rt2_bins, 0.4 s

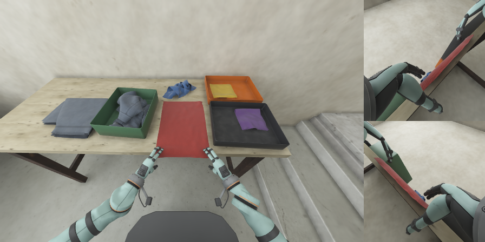R 390 -121 788, 69 34 -64, 58 28 77, 78, tips 13 -6 105, 18 85 105, 4 84 106. L 394 108 788, 69 -34 -64, -58 29 -76, 78, tips 13 7 104, 18 -85 106, 3 -84 105. Base. Head 0 40. Camera 162 0 1327, 65 0 -76, 0 -100 0

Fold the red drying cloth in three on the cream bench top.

0 130 129 129 129 125 128 66 128 136 128 128 119 128 128 120 128 130 126 130 126 125 128 68 128 119 128 128 135 128 128 137 128 128 128 128 128 128
